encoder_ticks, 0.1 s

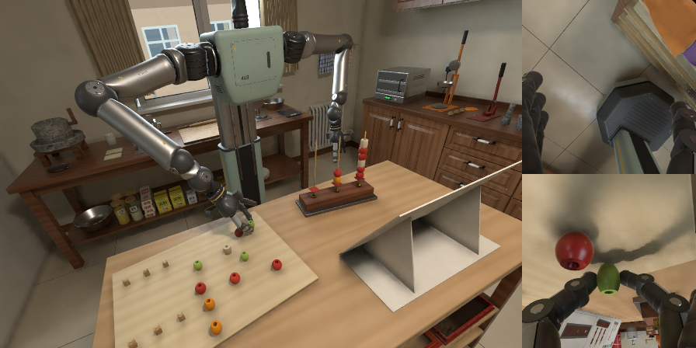R joints 73 73 -119 111 -19 -3 -32, 441 -277 877, 29 46 -84, -84 54 0, 19, tips 0 -20 145, 23 92 138, 0 17 146, -23 93 137. L joints 62 93 -132 121 -12 -30 -146, 207 440 810, 17 2 -99, 49 -87 7, 126, tips 0 76 145, 23 -74 147, 0 -74 147, -23 -74 147. Torso joints 857. Base. Camera 1011 -546 1431, -75 44 -50, 55 83 -9
2883,2884,700,3311,1830,2018,1688,19,0,-20,145,23,92,138,0,17,146,-23,93,137,2752,3106,548,3430,1912,1706,384,126,0,76,145,23,-74,147,0,-74,147,-23,-74,147,857,0,0,2048

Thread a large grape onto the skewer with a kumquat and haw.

2949,2899,695,3347,1778,2014,1725,5,0,-16,144,23,89,139,0,12,144,-23,94,136,2753,3107,548,3430,1911,1706,384,126,0,76,145,23,-74,147,0,-74,147,-23,-74,147,856,0,0,2048
